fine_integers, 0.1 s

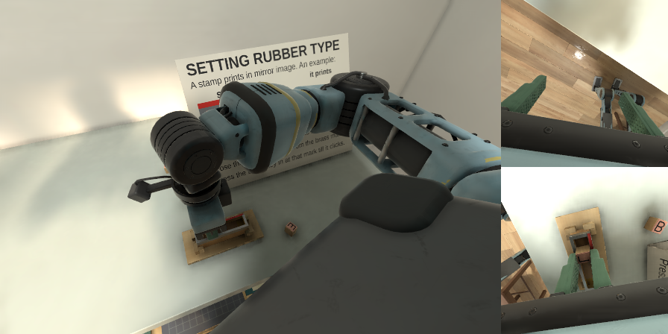R 401 -118 856, 0 0 -100, 95 -31 0, 19. L 385 352 973, 0 0 -100, 0 -100 0, 110. Base. Head -39 48. Camera 194 -50 1253, 52 -42 -74, -63 -78 0
40077,-11773,85556,25401,18443,-19,1888,38519,35185,97341,-31413,3,1,11000,0,0,0,-6803,8361

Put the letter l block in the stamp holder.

40396,-10745,85456,25418,18445,-21,19,38512,35192,97342,-31413,9,0,11000,-1,1,0,-6803,8361
